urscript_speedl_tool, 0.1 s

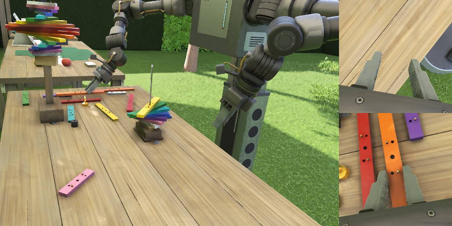R -351 388 1229, -59 74 -31, -46 0 89, 23. L 177 294 733, -34 91 25, 60 0 80, 42. Base. Camera 427, 3 36 93, 100 -9 0

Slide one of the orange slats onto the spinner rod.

speedl(in_tool([0.119, -0.070, -0.151, 0.34, -0.03, -0.34]), a=5) # right
rq_move(254) # right
speedl(in_tool([0.000, 0.000, 0.000, 0.00, 0.00, 0.00]), a=5) # left
rq_move(157) # left
set_base([0.000, 0.000, 0.00])
